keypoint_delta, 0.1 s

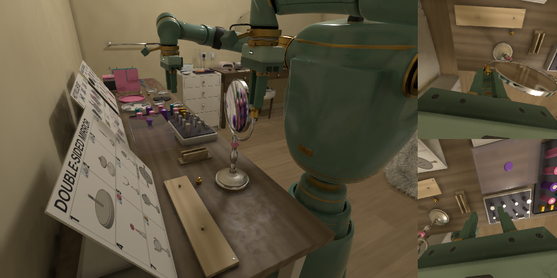R -140 206 835, 0 100 0, -45 0 89, 45. L 113 149 497, 0 100 0, -25 0 97, 19. Camera 459, 1 45 89, 100 -2 0

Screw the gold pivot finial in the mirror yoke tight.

R500500500 L501500499483499494514500510
